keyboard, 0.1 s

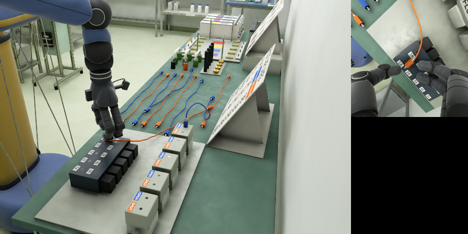R -201 528 829, 1 100 0, 54 -1 -84, 34, tips 0 -29 159, 15 27 160, -15 28 160. Camera 622, 1 49 87, 100 -2 0

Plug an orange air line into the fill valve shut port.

> f6 e2
